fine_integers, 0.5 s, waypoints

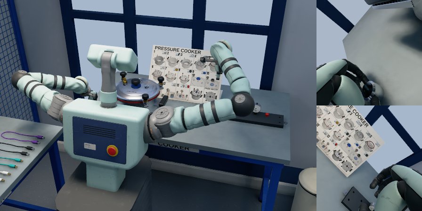R 474 -379 1143, 0 0 -100, 100 0 0, 19, tips 13 17 91, 14 62 91, 5 36 63. L 503 307 861, 0 0 -100, -100 0 0, 14, tips 14 -20 91, 14 -57 92, 6 -37 56. Base. Camera -1067 -563 1924, 82 25 -52, 29 -96 -1
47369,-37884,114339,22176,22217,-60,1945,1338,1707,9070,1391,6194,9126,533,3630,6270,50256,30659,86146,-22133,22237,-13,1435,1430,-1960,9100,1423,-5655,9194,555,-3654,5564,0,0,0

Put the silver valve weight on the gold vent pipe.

47357,-37849,114364,22174,22216,-60,1900,1332,1746,9067,1389,6199,9121,532,3668,6342,50173,29054,91969,-22131,22232,-22,52,1475,-2789,8832,1638,-4637,8801,554,-3757,5285,-6,0,0
